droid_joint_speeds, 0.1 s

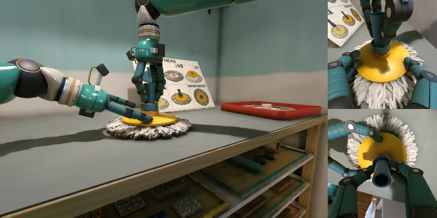R joints -47 144 84 82 -71 87 -76, 557 -265 90, 0 0 -100, 40 -92 0, 26, tips 0 -25 146, 12 19 147, -12 17 147. L joints 92 23 -49 74 -80 43 -141, 555 -224 47, 0 -93 -36, -100 3 -9, 100, tips 0 59 145, 12 -58 147, -12 -58 146. Torso joints 335. Base. Camera 165 -51 115, 82 -55 -14, -56 -83 0

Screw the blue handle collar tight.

[0.00, 0.00, 0.00, 0.00, 0.00, 0.00, 0.00, 0.94, 0.000, 0.097, -0.050, 0.000, -0.072, -0.036, 0.000, -0.075, -0.034, 0.00, 0.00, 0.00, 0.00, 0.00, 0.00, 0.00, 0.22, 0.000, 0.000, 0.000, 0.000, 0.000, 0.000, 0.000, 0.000, 0.000, 0.000, 0.000, 0.000, 0.00]
